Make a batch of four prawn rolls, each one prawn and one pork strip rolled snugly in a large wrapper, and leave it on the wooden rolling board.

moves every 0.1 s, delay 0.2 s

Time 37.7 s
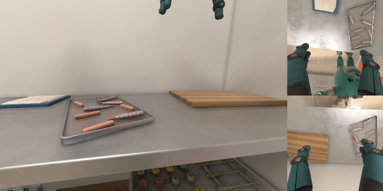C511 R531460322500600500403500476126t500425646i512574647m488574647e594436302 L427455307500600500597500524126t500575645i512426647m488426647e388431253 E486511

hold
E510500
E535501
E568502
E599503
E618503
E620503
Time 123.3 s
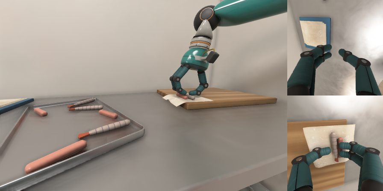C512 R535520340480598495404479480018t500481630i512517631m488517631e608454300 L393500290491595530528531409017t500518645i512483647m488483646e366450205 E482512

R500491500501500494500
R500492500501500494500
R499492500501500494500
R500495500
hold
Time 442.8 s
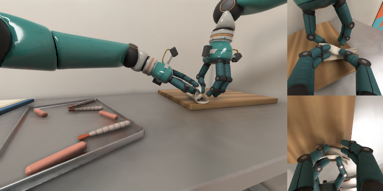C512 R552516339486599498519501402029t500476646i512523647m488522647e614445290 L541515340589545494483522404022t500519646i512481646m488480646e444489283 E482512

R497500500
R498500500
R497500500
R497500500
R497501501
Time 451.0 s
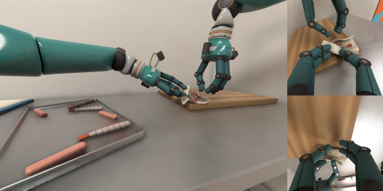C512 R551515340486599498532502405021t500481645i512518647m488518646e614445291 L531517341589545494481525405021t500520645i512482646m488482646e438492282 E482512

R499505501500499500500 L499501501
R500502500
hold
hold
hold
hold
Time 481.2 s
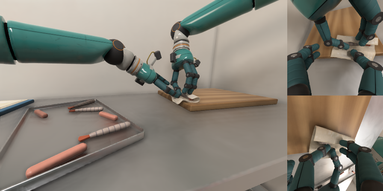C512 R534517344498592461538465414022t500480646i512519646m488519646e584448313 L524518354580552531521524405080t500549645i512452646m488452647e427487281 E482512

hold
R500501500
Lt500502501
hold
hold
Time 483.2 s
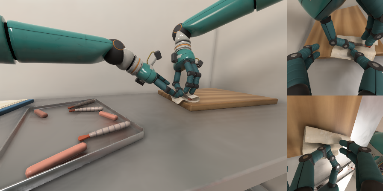C512 R534517341495589455532458415022t500480646i512519646m488519646e585448312 L524517354580552531521524405080t500549645i512452646m488452647e426487282 E482512

R503501499
R504501500
R504501500499500500500
R503500500
hold
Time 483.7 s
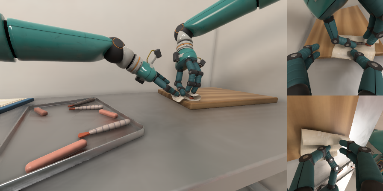C512 R536516340494588453530456415022t500480646i512519646m488519646e586448312 L524516354580552531521524405080t500549646i512452646m488452647e426486282 E482512

hold
hold
R500499500501500500500
R499497500503500500500 L500504500
R500494500506500500500
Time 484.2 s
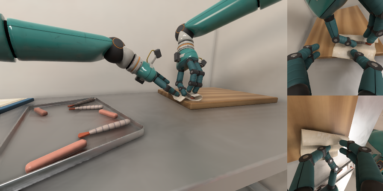C512 R536516340494588452530456415022t500480646i512519646m488519646e586448312 L524516354580552531521524405080t500549646i512452646m488452647e426486282 E482512

R501492500509501500500
R503492502511501501500 Lt500502499
R506494503512502501500
R507497504512502501500
R508499504511501501500 Lt500503500
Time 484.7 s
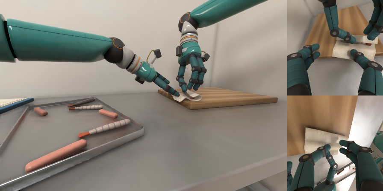C512 R538512341493595469529472409022t500480646i512519646m488519646e593444307 L524516354580552531521524405080t500549645i512452646m488452647e426486282 E482512

R508499505509501501500
R508500505508501501500
R508500504507501500500e511496491
R508499502506501500500
R508500501505501500500
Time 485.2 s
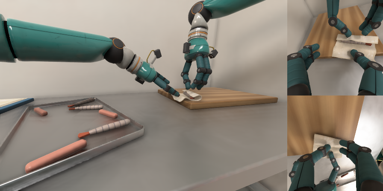C512 R542512344491599486527489404022t500480646i512519646m488519646e601442302 L524516354580552531521524405080t500549645i512452646m488452647e426486282 E482512

R508503501505501500500
R509503502504501500500 Lt500502501
R509503502503501500500
R507505501502500500500
R504507501501500500500
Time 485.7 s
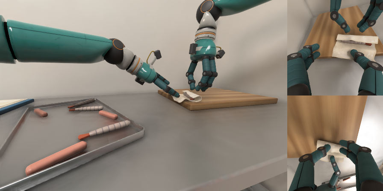C512 R547513345491599495525497403022t500480646i512519646m488519646e606443298 L524517354580552531521524405080t500549646i512452646m488452647e426486282 E482512

R502507501 Lt500502500
R501506500
R499503500
R498501501
R497500501
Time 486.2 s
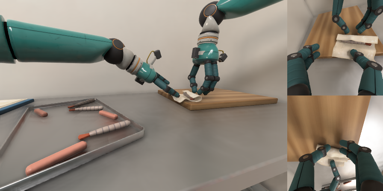C512 R548516345491599495525498403022t500480646i512519646m488519646e607444297 L524517354580552531521524405080t500549646i512452646m488452647e426486282 E482512

R496500500 Lt500502499
R496500500
R496500501
R496500501
R496500500
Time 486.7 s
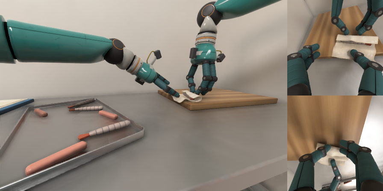C512 R546516345491599495525498403022t500480646i512519646m488519646e606444298 L524517354580552531521524405080t500549645i512452646m488452647e426486282 E482512

R497500500
R497500501
R497500501
Lt500502501
hold
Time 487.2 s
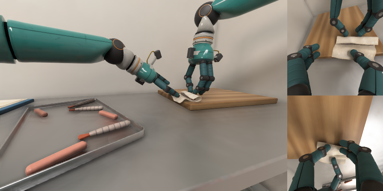C512 R544516345491599495525498403022t500480646i512519646m488519646e604444299 L524517354580552531521524405080t500549645i512452646m488452647e426486282 E482512

hold
hold
L500501500
L499499500501500502500
L498496500501500503500
L496493499500500503500
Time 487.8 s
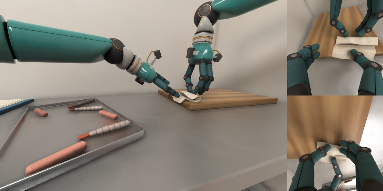C512 R544516345491599495525498403022t500480646i512519646m488519646e604444299 L524517354580552531521524405080t500549646i512452646m488452647e426486282 E482512

L495492498t500499500
L493493498500500502500
L491495499499500502500
L491497499499500502500
L491500499500500503500
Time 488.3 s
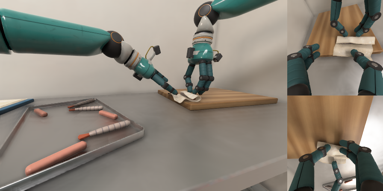C512 R544516345491599495525498403022t500480646i512519646m488519646e604444299 L521513353577556531520525405080t500550646i512452646m488452647e423482282 E482512

L492502498500500503500e494493499
L492503498499500503500
L492503498499500503500
L494506498499500503500
L496508499499500503500
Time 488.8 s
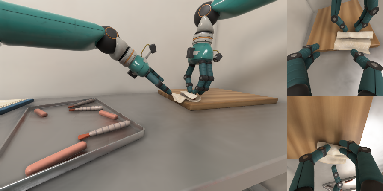C512 R544516345491599495525498403022t500480646i512519646m488519646e604444299 L516514352574560531519525405080t500549646i512452646m488452647e420479281 E482512

L497509500
L499510499500500501500
L501510499500500501500
L504508500
L506507501
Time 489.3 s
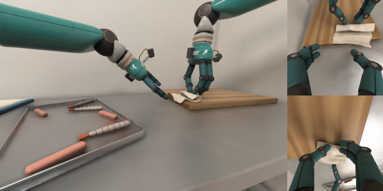C512 R544516345491599495525498403022t500480646i512519646m488519646e604444299 L514518352572563530518525405080t500549646i512452646m488452647e420480281 E482512

L508505501
L509503502
L510501502
L508501501
L505501501t500500499
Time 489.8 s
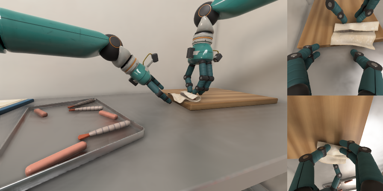C512 R544516345491599495525498403022t500480646i512519646m488519646e604444299 L518521352571563530518525405080t500549646i512452646m488452647e424482282 E482512

L503499500
L502497500
L501495501
L501494501
L502493500
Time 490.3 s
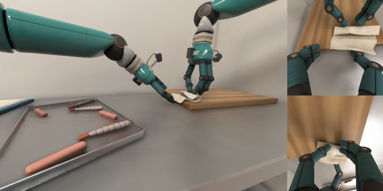C512 R544516345491599495525498403022t500480646i512519646m488519646e604444299 L521521352571563530518525405080t500549645i512452646m488452647e426481282 E482512

L502493500500500499500
L501494499500500498500
L501494499501500497500
L502494500e498498500
L502495500500500498500
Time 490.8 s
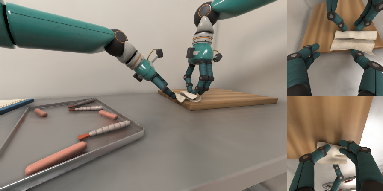C512 R544516345491599495525498403022t500480646i512519646m488519646e604444299 L522517352572562530518525405080t500549645i512452646m488452647e426480283 E482512

L503496500500500497500
Rm500501501 L504495500501500497500
L505496500501500497500
L505496500500500497500
L505497500500500498500
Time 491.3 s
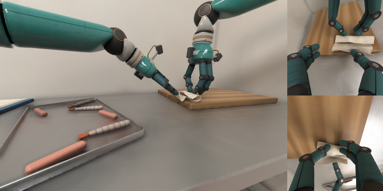C512 R544516345491599495525498403022t500480646i512519646m488519647e604444299 L523514353575558531520525405080t500549645i512452646m488452647e425480283 E482512

L505496500501500498500
L504496500501500498500
L504497499500500498500
L505497499500500498500
Rm500500499 L506497499501500498500
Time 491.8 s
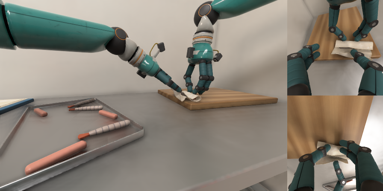C512 R544516345491599495525498403022t500480646i512519646m488519647e604444299 L526512352578554532521525405080t500549645i512452646m488452647e426481283 E482512

L505497500
L503498500
hold
Rm500500501 L501500499
hold
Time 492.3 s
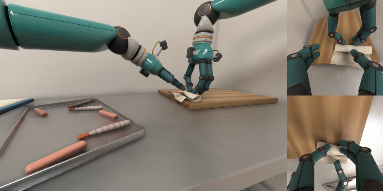C512 R544516345491599495525498403022t500480646i512519646m488519646e604444299 L528510352579552532521525406080t500549645i512452646m488452647e427481283 E482512

L500500500
hold
L498500500
L496501500
L493501499499500501500
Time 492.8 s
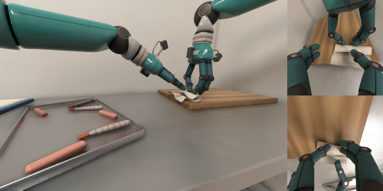C512 R544516345491599495525498403022t500480646i512519646m488519647e604444299 L528510352579552532521525406080t500549645i512452646m488452647e427481283 E482512

L490501498499500502500
L489501498500500502500e492494499
L489502498500500503500
L488502498499500503500
L488503498499501502500
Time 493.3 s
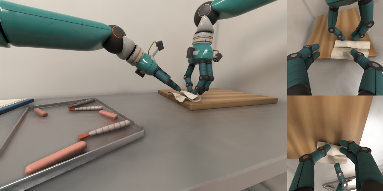C512 R544516345491599495525498403022t500480646i512519646m488519647e604444299 L523511351577555532520526406080t500549645i512452646m488452647e423479282 E482512

L489503498499501502500
L489504497499500503500
L490505497499500503500
L491506498499500504500
Rm500501500 L492509498499500504500
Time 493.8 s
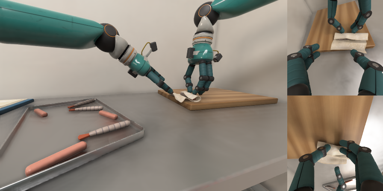C512 R544516345491599495525498403022t500480646i512519646m488519647e604444299 L517513350575559530519525405080t500549645i512452646m488452647e420479281 E482512

Rm500501499 L494510499500500503500
L497511500500500502500
L500511500
L503511500
Rm500500501 L506509501
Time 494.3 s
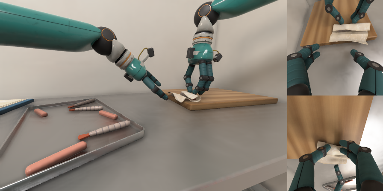C512 R544516345491599495525498403022t500480646i512519646m488519646e604444299 L514519349571563530518525405080t500549645i512452646m488452647e418480280 E482512

L509506501
L511503501
L511501501t500500501e509496504
Re499498500 L509501502
L506500502
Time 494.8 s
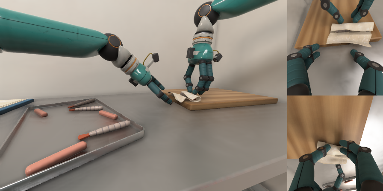C512 R544516345491599495525498403022t500480646i512519646m488519647e604444299 L519522350571563530517525405079t500549645i512452646m488452647e422481282 E482512

L503499500
L501498500
L501496500
L502495500
L502495500
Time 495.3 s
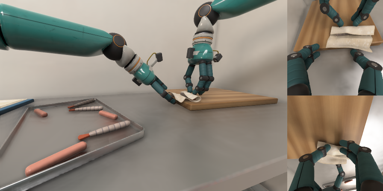C512 R544516345491599495525498403022t500480646i512519646m488519647e604443299 L521521350571563530517525405080t500549646i512452646m488452647e424480282 E482512

L503495501500500499500
L502495501
L502496500500500499500
L502495500501500498500
L502496500501500498500
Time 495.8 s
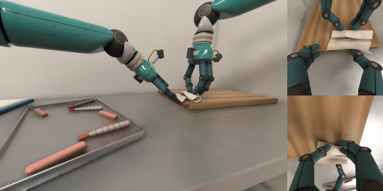C512 R544516345491599495525498403022t500480646i512519646m488519647e604443299 L522518350572563530518525405080t500549646i512452646m488452647e425479282 E482512

L502497500500500498500
L503497500500500498500
L502498500
L501499500500500499500
Rm500499500 L501500500
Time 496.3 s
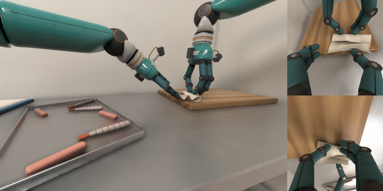C512 R544516345491599495525498403022t500480646i512519646m488519647e604443299 L523516350574560530519525405080t500549646i512452646m488452647e425480282 E482512

hold
hold
hold
hold
hold
Rm500500499
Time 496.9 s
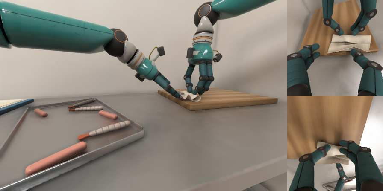C512 R544516345491599495525498403022t500480646i512519646m488518647e604443299 L524516350575559530519525405080t500549646i512452646m488452647e425480282 E482512

hold
Rm500501500
hold
hold
hold
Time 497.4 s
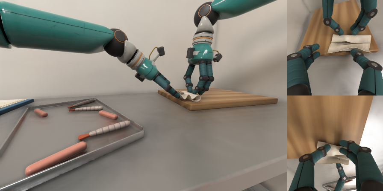C512 R544516345491599495525498403022t500480646i512519646m488519646e604443299 L524516350575559530519525405080t500549646i512452646m488452647e425480282 E482512

hold
R499499500
R499497501
R500494501 L497500499
R500493501501501500500 L494501499500500501500
